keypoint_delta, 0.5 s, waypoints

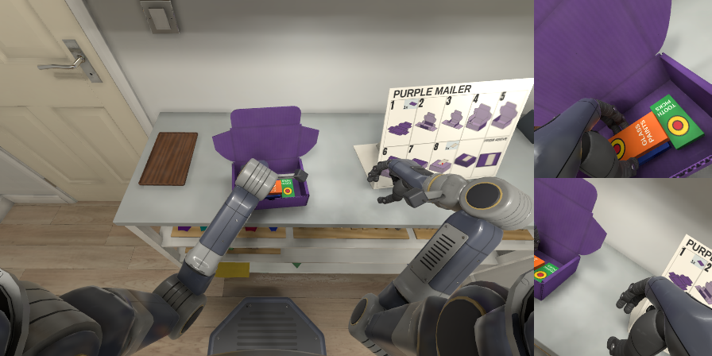R 281 482 303, -20 97 15, -11 -17 98, 42, tips 15 18 124, 24 75 126, 7 75 126, -10 41 66, -21 39 60. L -16 585 373, 0 100 0, 9 0 -100, 40, tips 15 -20 124, 24 -74 125, 6 -75 125, -10 -42 56, -22 -42 51. Base. Head 0 55. Camera 1415, 0 82 57, 100 0 0

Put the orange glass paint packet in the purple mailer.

R500500500t500500500i500500500m500500500r500500500l501500500 L499476500498499494497499504t500503500i500497500m500497500r500501501l500500500 B500500500
